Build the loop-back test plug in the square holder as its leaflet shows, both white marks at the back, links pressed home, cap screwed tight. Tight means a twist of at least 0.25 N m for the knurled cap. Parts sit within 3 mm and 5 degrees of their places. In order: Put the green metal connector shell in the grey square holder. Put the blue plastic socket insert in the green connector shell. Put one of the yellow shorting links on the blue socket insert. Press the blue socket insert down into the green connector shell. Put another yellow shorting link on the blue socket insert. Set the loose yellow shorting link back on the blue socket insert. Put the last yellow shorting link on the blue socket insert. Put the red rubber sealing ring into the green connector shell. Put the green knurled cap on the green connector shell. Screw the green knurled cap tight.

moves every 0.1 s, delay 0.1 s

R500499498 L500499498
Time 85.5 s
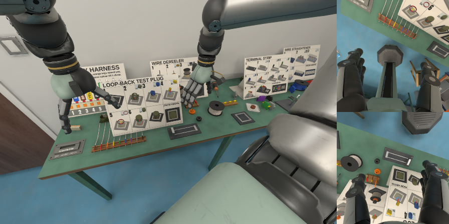C543 R531582361500600500419500442126t500425645i523574647m500574647r477574647e586493310 L437568320500600500581500558126t500576645i523426647m500426647r477426647e408495251 E464543

B502499495
B508496483
B516492466
B524488451
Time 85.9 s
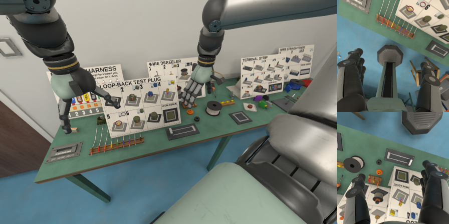C543 R531581361500600500419500442126t500425645i523574647m500574647r477574647e585493312 L437568320500600500581500558126t500576645i523426647m500426647r477426647e408495250 E464543

B529485440
B530484435
B530484434
B529485438
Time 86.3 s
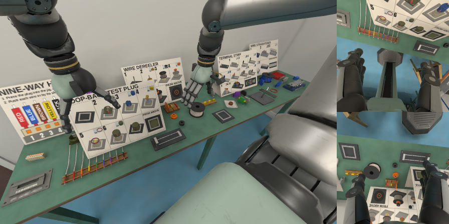C544 R531582361500600499419500442126t500425645i523574647m500574647r477574647e584493310 L437568320500600499581500558126t500576645i523426647m500426647r477426647e409495246 E464543

B525487446
B518491460
B512494474
hold
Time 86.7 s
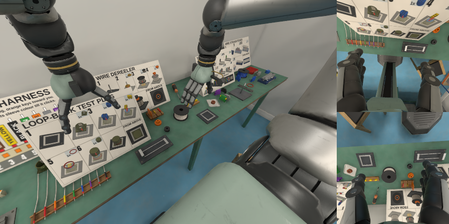C544 R531582360500600500419499442126t500425645i523574647m500574647r477574647e585493309 L437568319500600499581500558126t500576645i523426647m500426647r477426647e408495248 E464543

hold
hold
hold
hold
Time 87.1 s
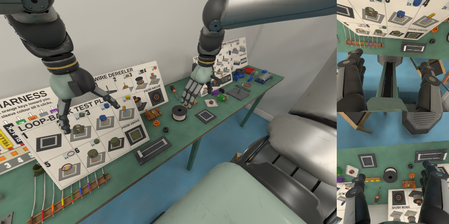C543 R531581361500600500419500442126t500425645i523574647m500574647r477574647e586493311 L437568319500600500581500558126t500576645i523426647m500426647r477426647e408495251 E464543

L500501501
hold
hold
hold
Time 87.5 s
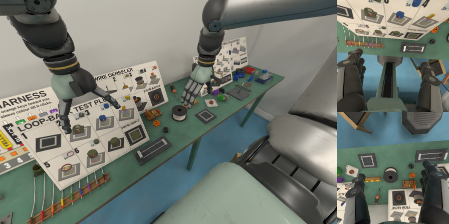C544 R531582361500600500419500442126t500425645i523574647m500574647r477574647e586493310 L437568320500600500581500558126t500576645i523426647m500426647r477426647e408495250 E464543

Li500497499r500497499
Li500489495r500489495
Li500482491r500482491
Li500481489r500481489
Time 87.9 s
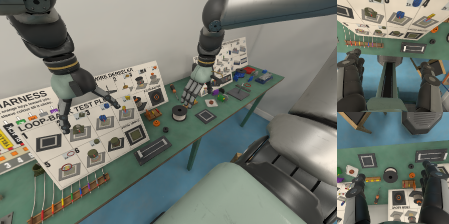C543 R531582361500600500419500442126t500425645i523574647m500574647r477574647e586493310 L437568320500600500581500558126t500576645i523420644m500426647r477420644e408495251 E464543

Li500485490r500485490
Li500489492r500489492
Li500491493r500491493
hold
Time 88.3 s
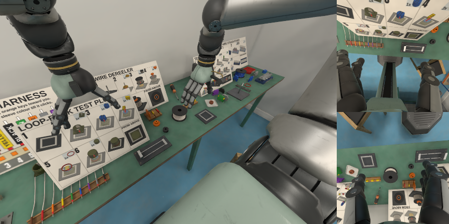C543 R531582361500600500419500442126t500425645i523574647m500574647r477574647e586493311 L437568320500600500581500558126t500576645i523401633m500426647r477401633e408495251 E464543

hold
E512500
E537500
E566500
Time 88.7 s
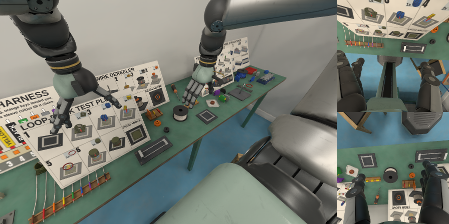C543 R534582360500600500417500444126t500425645i523574647m500574647r477574647e588493308 L439568321500600500583500556126t500576645i523398630m500426647r477398630e409495253 E465543

E581500
E574500
E549500
hold
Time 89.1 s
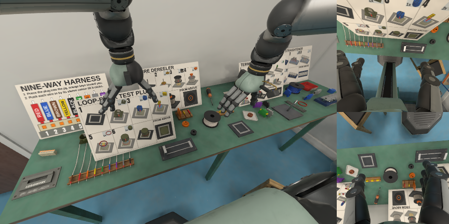C543 R572582342500600500404500472126t500425645i523574647m500574647r477574647e608493276 L470568334500600500596500528126t500576645i523398630m500426647r477398630e420495278 E483543

hold
hold
hold
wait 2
L487497504t500498500m500502500e500494494
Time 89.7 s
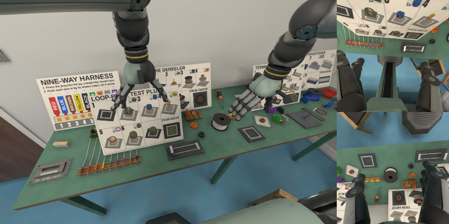C543 R578582338500600500403500477126t500425645i523574647m500574647r477574647e610493270 L476568335500600500597500523126t500576645i523398630m500426647r477398630e423495282 E486543

L473494508500499500500t500495500m500506500e496487486
L458495501500491500500t500491500m500509500e483484478
L446500492500482500500t500490500m500510500e471484472
L440504484500477500500t500490500m500510500e463488469
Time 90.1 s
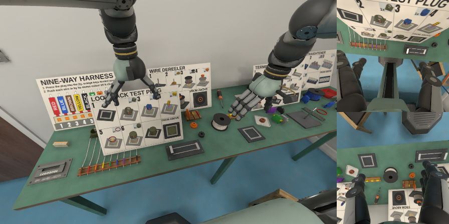C544 R578582338500600500403500477126t500425645i523574647m500574647r477574647e610493270 L465567337500600500596500528121t500571645i523398630m500432647r477398630e419491277 E486543

L440507480501474500500t500491500m500510500e459496472
L442508480500473500500m500511500e458504477
L443508482500472500500t500494500m500511500e460509479
L441510485500471500500t500494499m500511500e462512481
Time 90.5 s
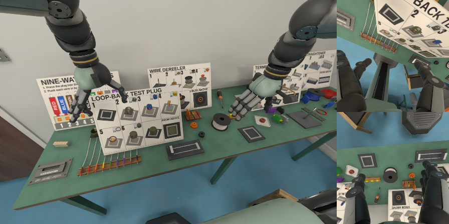C543 R578582338500600500403500477126t500425645i523574647m500574647r477574647e610493270 L440570331500600500579500562098t500560646i523398630m500444647r477398630e402488265 E486543

L441512489500471500500t500493499m500511500e467514484
L440515497500471501500t500492499m500511500
L443519508500473501500t500492500m500505500
L451524520500475501500t500491500m500505500
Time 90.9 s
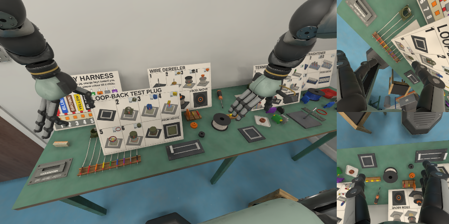C543 R578581338500600500403500477126t500425645i523574647m500574647r477574647e610493270 L414575327501600500544499590078t500553645i523398630m500457647r477398630e386494257 E486543

L459528530500478501500t500491500m500503500
L470532538500486501500t500491500m500503500
L478538542500493500500t500502500m500503500
L487544538501497500500t500497500i500501501m500511499r500501501
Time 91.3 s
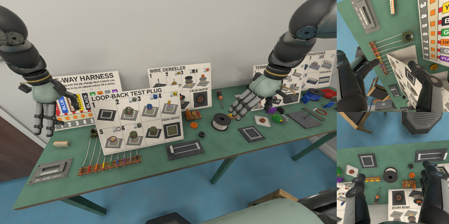C543 R578581338500600500403500477126t500425645i523574647m500574647r477574647e610493270 L396587339500600500514500599064t500544645i523398630m500462647r477398630e384503266 E486543

L492549533i500499499m500501500r500499499
R500499498 L497553526t500495500e504540531
L500556519t500499500m500496500r500499499e502542527
L501548511t500497500m500497500e499537518
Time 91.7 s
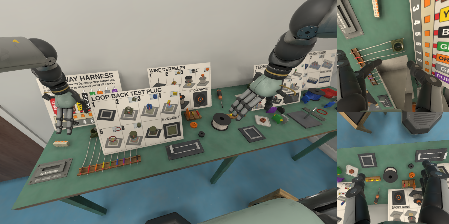C543 R579581338500600500403500477126t500425645i523574647m500574647r477574647e610493270 L391609354501600499511500599058t500542645i523398630m500466647r477398630e387517281 E486543

L502538506r500498498e498530512
L501521501r500498498e499518507
hold
hold
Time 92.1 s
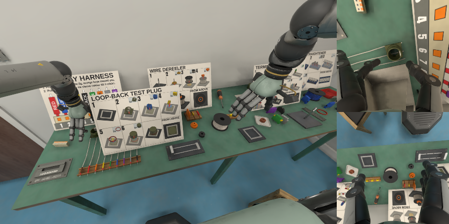C544 R579581338500600500403500477126t500425645i523574647m500574647r477574647e611493269 L392625357500600500512500599059t500540645i523399630m500463647r477399631e387529285 E486543

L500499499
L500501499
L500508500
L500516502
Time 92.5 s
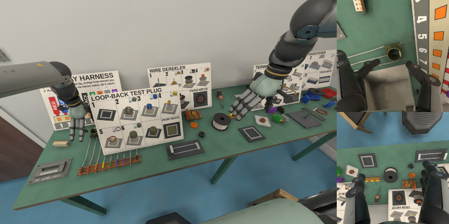C543 R579581338500600500403500477126t500425645i523574647m500574647r477574647e610493270 L392625357500600501512499599059t500539645i523399630m500463647r477399631e386529285 E486543

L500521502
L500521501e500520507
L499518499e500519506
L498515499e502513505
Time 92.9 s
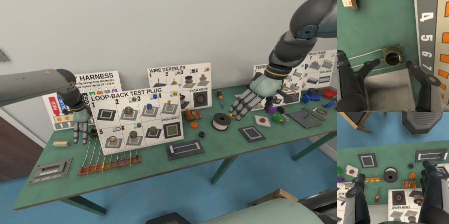C544 R579582338500600500403500477126t500425645i523574647m500574647r477574647e610493270 L392634359500600500512500599059t500539645i523399630m500463647r477399631e386536288 E486543

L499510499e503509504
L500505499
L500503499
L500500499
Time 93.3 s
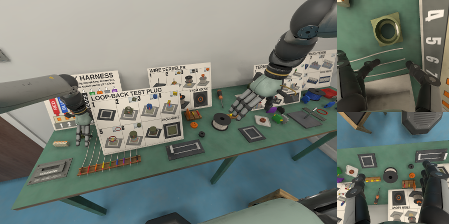C543 R579581338500600500403500477126t500425645i523574647m500574647r477574647e610493270 L391638359500600500512500599059t500539645i523399630m500463647r477399631e386539288 E486543

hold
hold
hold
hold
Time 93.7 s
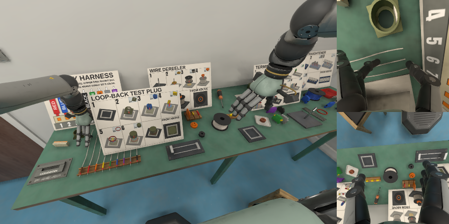C543 R579581338500600500403500477126t500425645i523574647m500574647r477574647e610493270 L391639359500600500512499599059t500539645i523399630m500463647r477399631e386539288 E486543

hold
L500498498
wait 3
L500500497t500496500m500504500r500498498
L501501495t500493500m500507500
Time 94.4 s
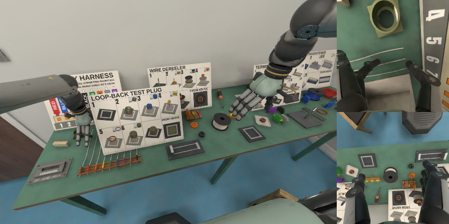C543 R579581338500600500403500477126t500425645i523574647m500574647r477574647e610493270 L392638358500600501512499599058t500539645i523399630m500463647r477399631e386539288 E486543

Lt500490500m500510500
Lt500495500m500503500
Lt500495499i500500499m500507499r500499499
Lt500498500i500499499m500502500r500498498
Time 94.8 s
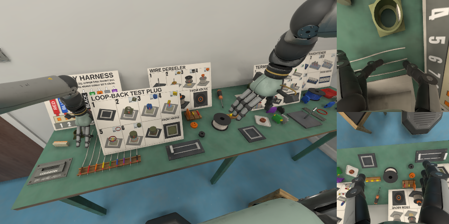C543 R579581338500600500403500477126t500425645i523574647m500574647r477574647e610493270 L392639358500600501512499599044t500532645i523399630m500471647r477400631e385539287 E486543

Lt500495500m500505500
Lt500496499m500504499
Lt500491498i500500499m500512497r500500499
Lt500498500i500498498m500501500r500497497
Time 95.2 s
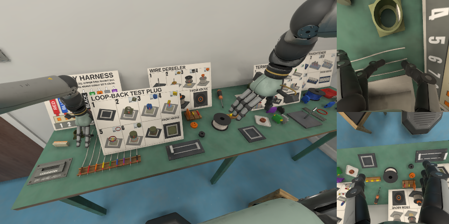C543 R579581338500600500403500477126t500425645i523574647m500574647r477574647e610493270 L392639358500600501512499599034t500528645i523400631m500476646r477401632e385539287 E486543

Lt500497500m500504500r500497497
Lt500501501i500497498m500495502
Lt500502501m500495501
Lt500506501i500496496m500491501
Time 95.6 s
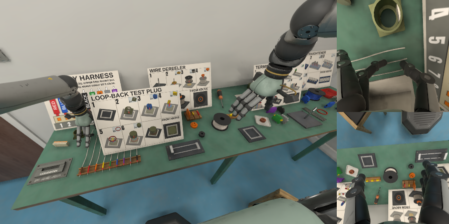C543 R579581338500600500403500477126t500425645i523574647m500574647r477574647e610493270 L392639358500600500512499599029t500525645i523400632m500478646r477402633e385539287 E486543

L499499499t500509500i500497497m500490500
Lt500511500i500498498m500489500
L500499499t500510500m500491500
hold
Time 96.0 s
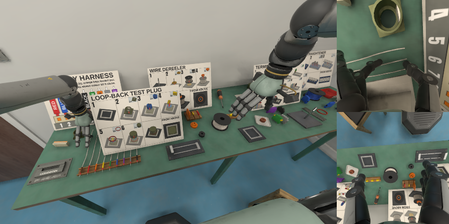C543 R579581338500600500403500477126t500425645i523574647m500574647r477574647e610493270 L392639358500600500512499599049t500534645i523398629m500467647r477402633e385539287 E486543

hold
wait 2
L500498499
L500497499
L500497499
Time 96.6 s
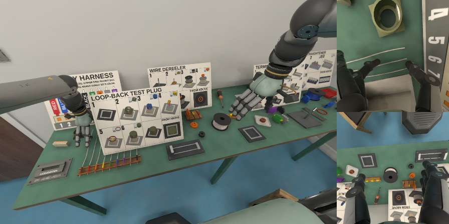C543 R579581338500600500403500477126t500425645i523574647m500574647r477574647e610493270 L392639358500600500512499599058t500539645i523398629m500463647r477402633e385539288 E486543

L500497499
L499496499
L499495498
L500490498
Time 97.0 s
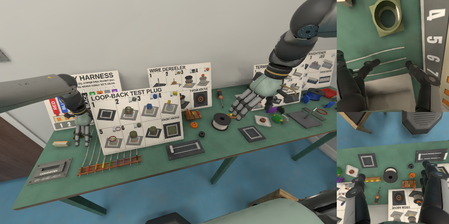C543 R579581338500600500403500477126t500425645i523574647m500574647r477574647e610493270 L392637358500600500512499599058t500539645i523398629m500463647r477402633e385538287 E486543

L501486499
L501482500
L500482499
L500485499
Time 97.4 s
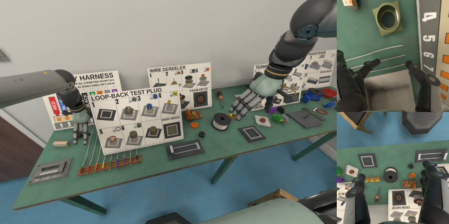C543 R579581338500600500403500477126t500425645i523574647m500574647r477574647e610493270 L392632358500600501512499599058t500539645i523398629m500463647r477402633e385535287 E486543

L500490498
L500495498
hold
hold
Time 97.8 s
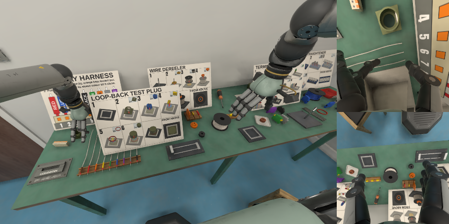C543 R579581338500600500403500477126t500425645i523574647m500574647r477574647e610493270 L392628358500600501512499599058t500539645i523398629m500463647r477402633e385533286 E486543

hold
L487498497500492500500
L472496496500483500500
L461494496500475500500
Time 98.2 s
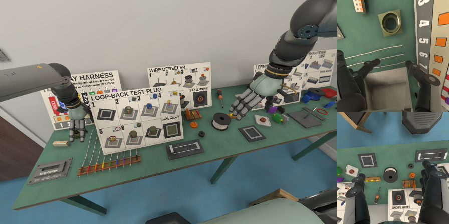C543 R579581338500600500403500477126t500425645i523574647m500574647r477574647e610493270 L388627357500600500503500600058t500539645i523398629m500463647r477402633e384533286 E486543

L458494496500471500500
L463494497500475500500
L472495497500482500500
L485496498500490501500
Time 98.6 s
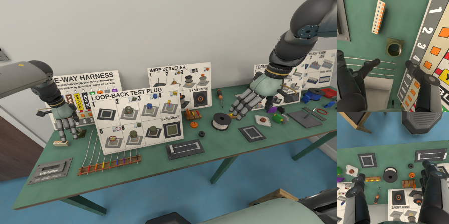C543 R579581338500600500403500477126t500425645i523574647m500574647r477574647e611493270 L372625357501600500466500594058t500539645i523398629m500463647r477402633e382535284 E486543

hold
hold
L501499499500500500500
hold
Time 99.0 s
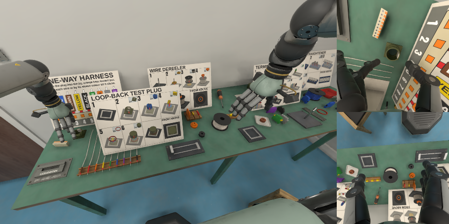C543 R579581338500600500403500477126t500425645i523574647m500574647r477574647e610493270 L369624356500600500461500592058t500539645i523398629m500463647r477402633e382536284 E486543

L500500498
L500501498
L500509499
L500517499
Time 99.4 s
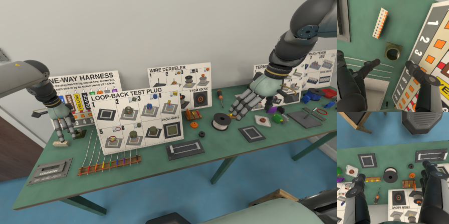C543 R579581338500600500403500477126t500425645i523574647m500574647r477574647e610493270 L369625356500600500461500592058t500539645i523398629m500463647r477402633e382536284 E486543

L501522499
L501522499
L500519498
L499514499
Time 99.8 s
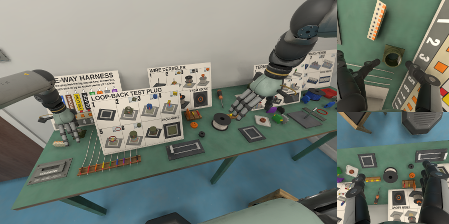C543 R579581338500600500403500477126t500425645i523574647m500574647r477574647e610493270 L369634356500600500461500592058t500539645i523398629m500463647r477402633e382541285 E486543

L499509499
L500506499
hold
L501501499
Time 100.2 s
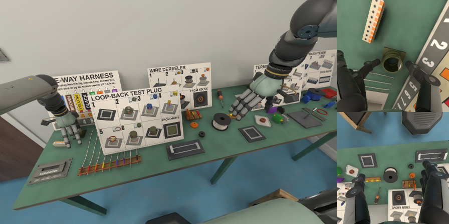C543 R579581338500600500403500477126t500425645i523574647m500574647r477574647e610493270 L369639357500600500461500592058t500539645i523398629m500463647r477402633e382544286 E486543

hold
L500499498
Lt500498500m500502500r500495496
L501498498t500495500m500505500
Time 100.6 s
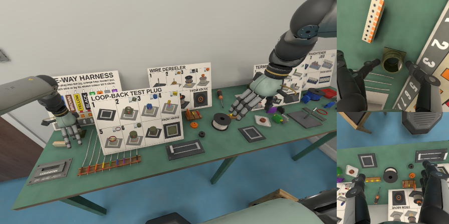C543 R579581338500600500403500477126t500425645i523574647m500574647r477574647e610493270 L369639356500600500461500592058t500539645i523398629m500463647r477402633e382544286 E486543

Lt500491500m500509500
Lt500489500m500511500
L500499498t500496499i500501501m500505499r500499499
Lt500499500i500499500m500501500r500499499
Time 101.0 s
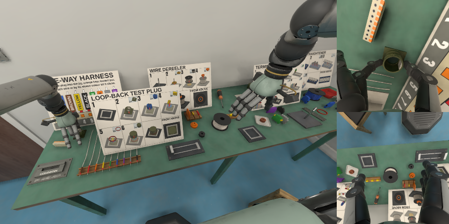C543 R579581338500600500403500477126t500425645i523574647m500574647r477574647e610493270 L369638356500600500461500592042t500531645i523398629m500471647r477399630e382544286 E486543

Lt500495499i500501501m500507498
Lt500490498i500505504m500515496r500502501
Lt500485496i500508506m500521493r500505504
Lt500486496i500507506m500520494r500507506
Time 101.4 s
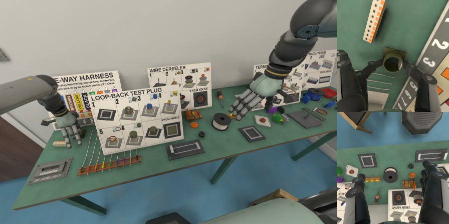C543 R579581338500600500403500477126t500425645i523574647m500574647r477574647e610493270 L369638356500600500461500592040t500530645i523402633m500472646r477402633e382544285 E486543

Li500505503m500520494r500505504
Li500503502r500504503
hold
L501497498i500506504r500503502
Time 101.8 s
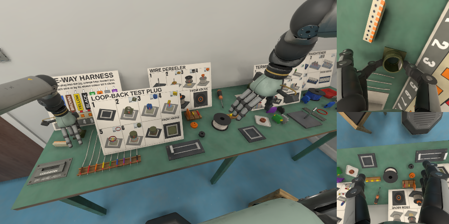C543 R579581338500600500403500477126t500425645i523574647m500574647r477574647e610493270 L369638356500600500461500592040t500530645i523410639m500473646r477409638e382544285 E486543

L503486496
L506473493i500504502
L515465485
L525465478i500501500r500501501e486475480
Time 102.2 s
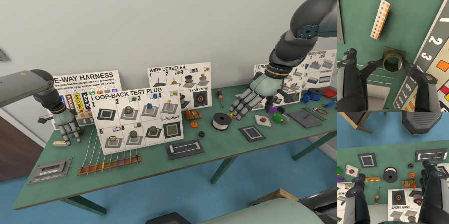C544 R579581338500600500403500477126t500425645i523574647m500574647r477574647e610493269 L371631354500600500461500592040t500530645i523415642m500473646r477411640e380540283 E486543

L530468473i500503501e486476478
L532472470i500504502e489475478
L534475468i500504502r500500499e491477479
L536477467i500504502r500499499e495477481
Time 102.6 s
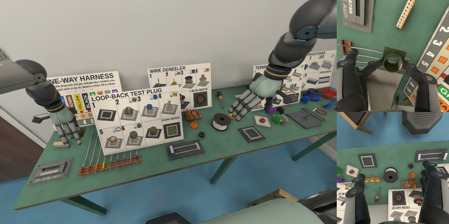C543 R579582338500600500403500477126t500425645i523574647m500574647r477574647e611494270 L385619343499600501461499592039t500530645i523418643m500473646r477413641e373530273 E486543

L537480468e498481485
L539482470e501482488
L541484472e504481492
L543484472e506483495
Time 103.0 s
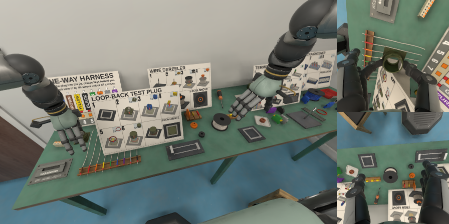C543 R579582338500600500403500477126t500425645i523574647m500574647r477574647e610493270 L401610329499600501461499592039t500530645i523421645m500473646r477416643e371520265 E486543

L545485475e508487501
L548486478e513484505
L547488483e519479508
L547489485e521483512
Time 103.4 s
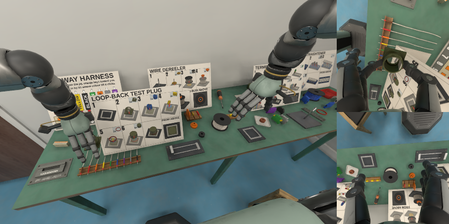C543 R579582338500600500403500477126t500425645i523574647m500574647r477574647e610493270 L421604319499600501461499592039t500530645i523421645m500473646r477416643e374513264 E486543

L547491487e520488515
L545492489e521491516
L537494493e520494515
L527496496e515496512
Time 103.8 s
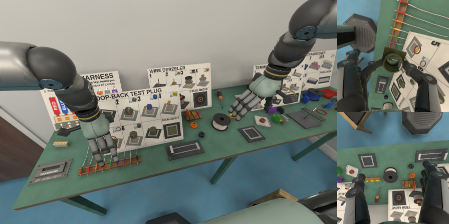C543 R578582338500600500403500477126t500425645i523574647m500574647r477574647e610493270 L441600314499600500461499592039t500530645i523421645m500473646r477416643e384506269 E486543

L515498498
hold
hold
hold
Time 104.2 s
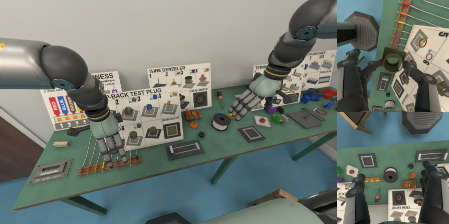C543 R578582338500600500403500477126t500425645i523574647m500574647r477574647e610493270 L446600314500600500461500592039t500530645i523421645m500473646r477416643e388505273 E486543

hold
hold
B500499498
B501498491
B503496481
